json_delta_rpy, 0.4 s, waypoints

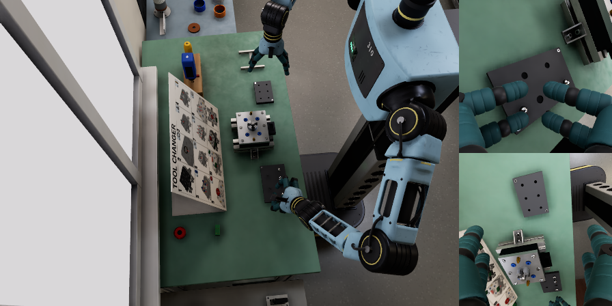R 301 -233 1030, 3 13 -99, -98 20 0, 112, tips 19 -66 131, 19 66 131, -19 66 131, -19 -66 131. L 309 184 886, 31 -63 -71, -39 -77 51, 13, tips 19 14 109, 19 -15 109, -19 -15 109, -19 14 109. Base. Camera 482 577 2106, -1 -41 -91, -100 8 -2

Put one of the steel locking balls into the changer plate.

{"right": {"position": {"x": -0.2, "y": 0.0, "z": 0.1}, "thumb": {"thumb_x": 0.0, "thumb_y": -0.4, "thumb_z": 0.0}, "index": {"index_x": 0.0, "index_y": 0.3, "index_z": -0.1}, "middle": {"middle_x": 0.0, "middle_y": -0.5, "middle_z": 0.4}, "ring": {"ring_x": 0.0, "ring_y": -0.3, "ring_z": -0.1}}, "left": {"position": {"x": 1.6, "y": 7.2, "z": -2.4}, "rotation": {"roll": 6.3, "pitch": 18.4, "yaw": 21.1}, "grip": 0.11, "thumb": {"thumb_x": 0.0, "thumb_y": 0.0, "thumb_z": -0.1}, "index": {"index_x": 0.0, "index_y": -0.1, "index_z": -0.1}, "middle": {"middle_x": 0.0, "middle_y": -0.1, "middle_z": -0.1}, "ring": {"ring_x": 0.0, "ring_y": 0.3, "ring_z": -0.1}}, "base": {"forward": 0.0, "left": -0.1, "turn_left": 0.0}}
